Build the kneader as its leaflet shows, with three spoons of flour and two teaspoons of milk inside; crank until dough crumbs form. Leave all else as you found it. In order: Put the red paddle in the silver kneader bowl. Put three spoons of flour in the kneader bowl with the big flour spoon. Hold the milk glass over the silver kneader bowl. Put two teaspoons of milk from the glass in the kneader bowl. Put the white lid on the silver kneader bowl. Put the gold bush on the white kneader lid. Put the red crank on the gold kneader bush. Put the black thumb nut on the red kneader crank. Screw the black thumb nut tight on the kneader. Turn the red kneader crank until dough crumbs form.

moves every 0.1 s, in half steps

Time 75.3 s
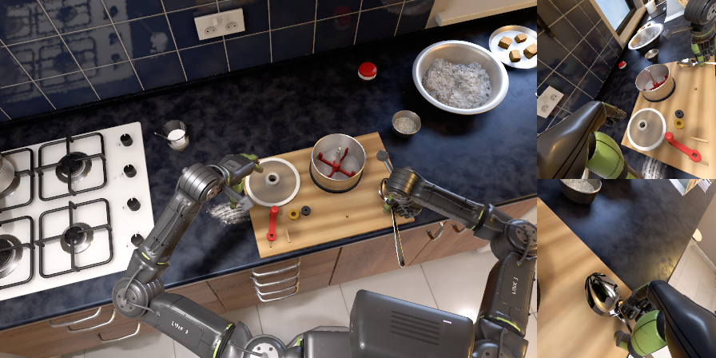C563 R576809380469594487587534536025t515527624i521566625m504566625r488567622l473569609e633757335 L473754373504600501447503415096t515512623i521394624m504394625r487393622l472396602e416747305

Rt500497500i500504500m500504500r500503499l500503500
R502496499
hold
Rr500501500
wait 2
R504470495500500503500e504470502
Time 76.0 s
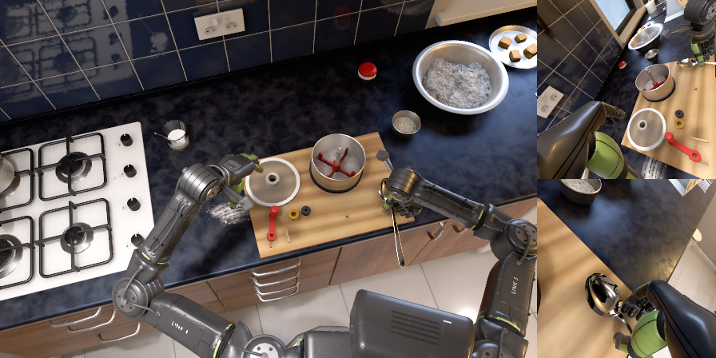C563 R576808381469594487587534536031t515524624i521570625m504570625r488570621l473572609e632757335 L473754373504600501447503415096t515512623i521394624m504394625r487393622l472396602e416747305

R506444491499504508500e514440500
R516442478495514521500e545448480
R528456463490522537500e565488461
R539468452487526551500e588514437 Le498494501
R544478449486528559500e597526419
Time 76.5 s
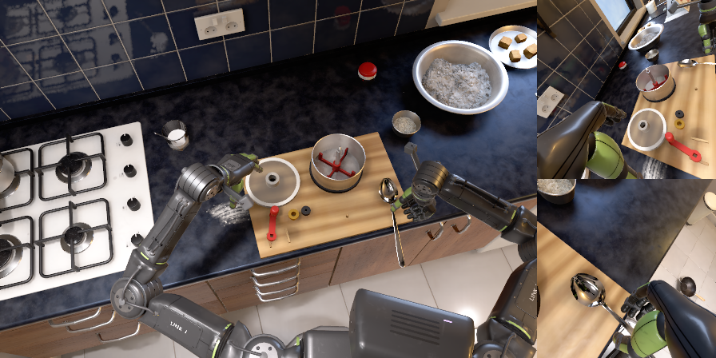C563 R580795374444582488579557521031t515524624i521570625m504570625r488570621l473572609e647749327 L473754374505600501447503415096t515512623i521394624m504394625r487393622l472396602e416746304

R543500447485522565500e592544405
R537514452491512566500e582544395
R533534454496502570500
R533546457500498572500
R533552460502496572500
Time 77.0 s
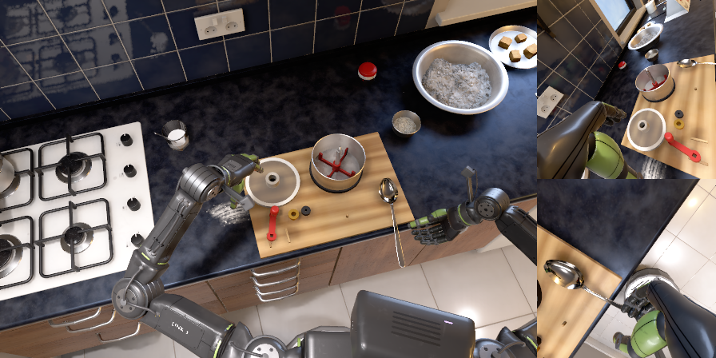C563 R588799360405531490530595510031t515524624i521570625m504570625r488570621l473572609e667760298 L473754373504600501447503415096t515512623i521394624m504394625r487393622l472396602e416746304

R529550462502496568500
R521530478502498540500
R510510493502500513500
R499500498
R498500497500500500500
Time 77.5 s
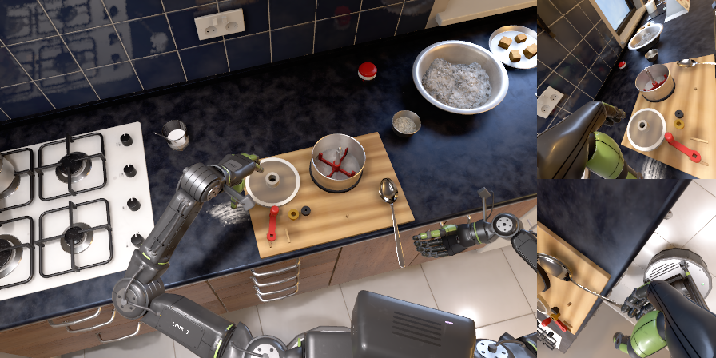C563 R592805356401500489499599512031t515524624i521570625m504570625r488570621l473572609e670764288 L473754374504600501447503415096t515512623i521394624m504394625r487393622l472396602e416746304

hold
R500502497i500501500r500498500l500499500
R496518498t500505499i500499500m500499500
R492536496t500503500i500496500m500496500r500497500l500497500
R489544495i500499500m500499500
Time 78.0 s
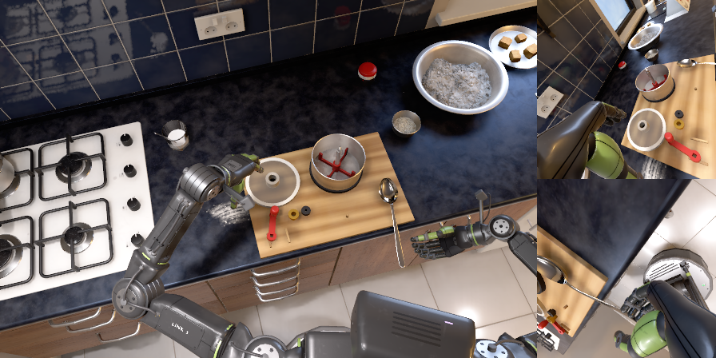C563 R591809355401500489498599512027t515527624i521569625m504569625r488568621l472571609e669766289 L473754373504600501447503415096t515512623i521394624m504394625r487393622l472396602e416746304

R489542498t501506499i500497500m500499500r500498500l500498500
R484532499t501500500i499500500l500499500
R478518496t500503500i500497500m500498500
R475506496t500498500i501500500m500500501
R474498494t500504500i500498500m500499500
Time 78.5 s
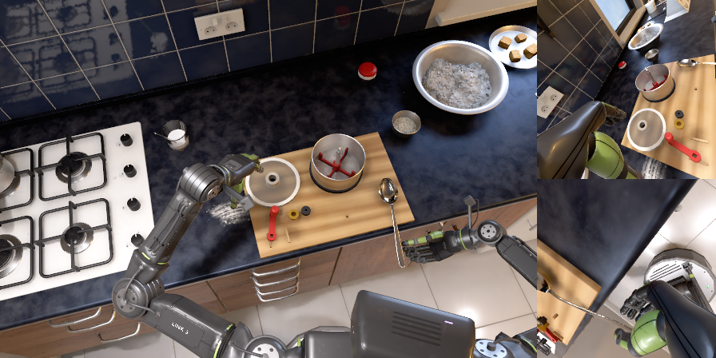C563 R586817355401500489498599512022t515530624i521566625m504567625r488566621l472569609e667770291 L473754373504600501447503415096t515512623i521394624m504394625r487393622l472396602e416746304

R472496495t500501500i500499500
R473496497t500505499i500497499m500498499
R483498497t499497501i500500501m500499500
Ri500501501
R500498497
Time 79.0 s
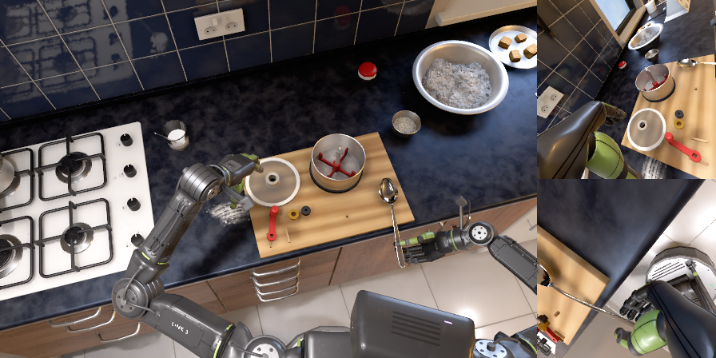C563 R580817355401500489499599512021t515530624i521566626m504566625r488566621l472569609e666771292 L473754373504600501447503415096t515512623i521394624m504394625r487393622l472396602e416746304

Rt500498500
Rt500506500i500493500m500495500r500496500l500495500
Rt500506500
Ri500493499m500495500r500496500l500494500
Rt500505500i500493499m500495500r500496500l500494500
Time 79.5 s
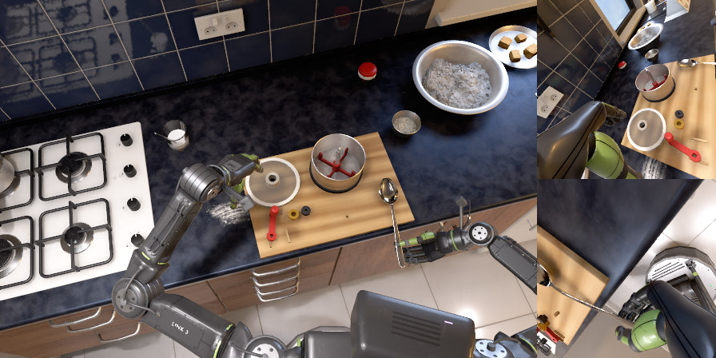C563 R580817355401500489499599512010t515534625i521558625m504561625r488562621l472563609e666771292 L473754373504600501447503415096t515512623i521394624m504394625r487393622l472396602e416746304

Rt500505500i500494500m500495500r500496500l500494500
Rt500505500i500495500m500495500r500496500l500494500
Rt500505500i500495500m500495500r500496500l500494500
Rm500495500r500496500
Rt500504499i500498499m500499500r500492500l501494500
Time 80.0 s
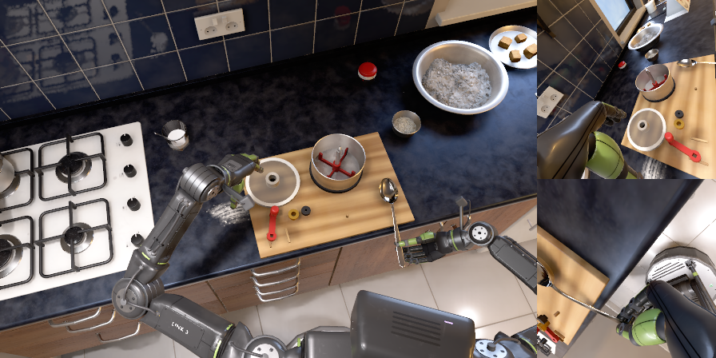C563 R580817355401500489499599512000t515538626i521552626m504554626r487556622l472554610e666771292 L473754373504600501447503415096t515512623i521394624m504394625r487393622l472396602e416746304

Rt502518493i499491496m500497498r500492500
Rt504533483i498485492m500493495r501496498
Rt506542476i498480490m501490495r501493497
Rm501491495
Ri501480490r501493497l501498499
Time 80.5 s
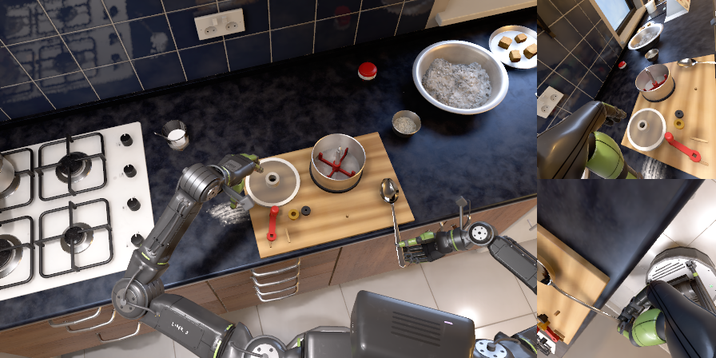C563 R580817355401500489498599513000t514540624i520550625m504553625r487554623l472551610e666771292 L473754373504600501447503415096t515512623i521394624m504394625r487393622l472396602e416746304

Rr502492497
R500500500l500498499
Rr501493497
hold
hold
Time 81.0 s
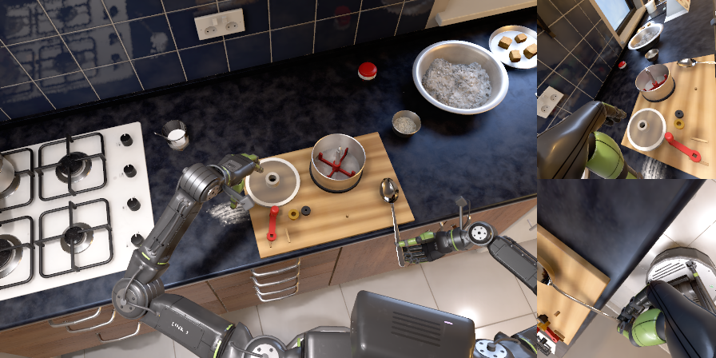C563 R580817355401500489498599513000t514540625i520550625m504553624r487554622l472550610e666772292 L473754373504600501447503415096t515512623i521394624m504394625r487393622l472396602e416746304

R499488498
R498476497
R498472497
R496468498
R493454507e501482512
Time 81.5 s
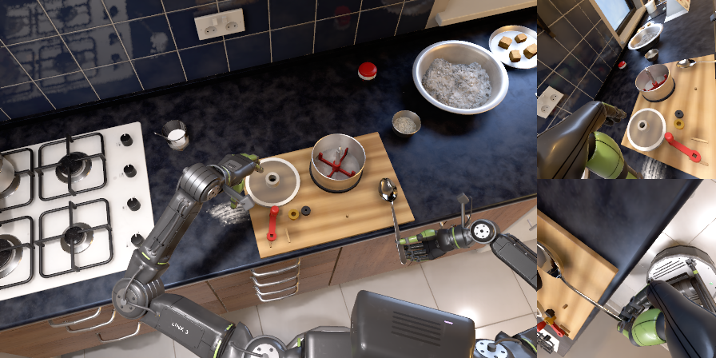C563 R579810355401500489499599512000t515541624i520552626m504553624r487552622l472549609e667769292 L473754373504600501447503415096t515512623i521394624m504394625r487393622l472396602e416746304

R491440519
R491428526t505538478i498477488m500492496l501500500
R493418532t505537478i498475487
R493416532
R492420530t502535479i497472486m501494497
